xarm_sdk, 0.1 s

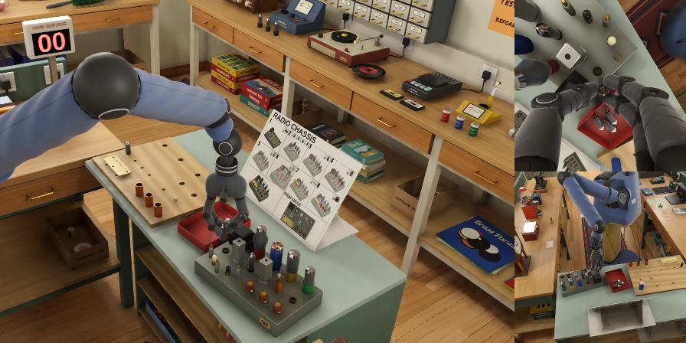R 260 -855 128, -4 -1 -100, 3 100 -1, 5, tips 0 -14 176, 15 14 178, -15 14 178. Base. Camera -1026 -981 1127, 85 3 -53, 8 -99 6
arm.set_servo_cartesian([260.3, -854.6, 128.3, -179.3, -2.5, 178.1])
arm.set_gripper_position(28)
arm.move_thumb(0.0, -13.9, 176.4)
arm.move_index(15.2, 13.9, 178.0)
arm.move_middle(-15.2, 13.5, 178.2)
base.move(0.0, 0.0, 0.0)

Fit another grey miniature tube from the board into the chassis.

arm.set_servo_cartesian([244.9, -867.2, 122.8, -178.9, -2.7, 178.1])
arm.set_gripper_position(0)
arm.move_thumb(0.0, -6.0, 173.4)
arm.move_index(15.2, 7.2, 175.4)
arm.move_middle(-15.2, 8.3, 176.6)
